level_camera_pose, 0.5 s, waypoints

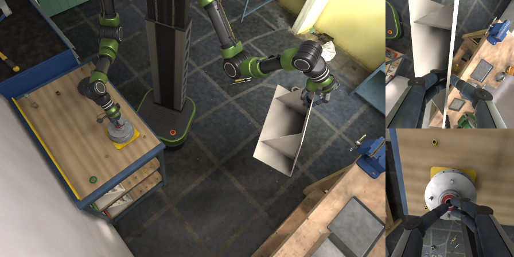R -306 1188 611, 5 100 -3, -77 5 63, 3, tips 0 -11 145, 12 10 147, -12 9 146. L 521 797 523, 21 97 -9, 89 -23 -39, 0, tips 0 6 145, 12 -8 146, -12 -8 146. Base. Camera 2176, 6 89 45, 100 -7 0
R424797403505600497423505563003t500500500i500500500m500500500 L630699381521597491589477461000t500500500i500500500m500500500 B500500500

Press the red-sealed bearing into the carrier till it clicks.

R423793403504600497423505563006t500500499m500505502 L630699380521597491589477461000t500478487i500520489m500522488
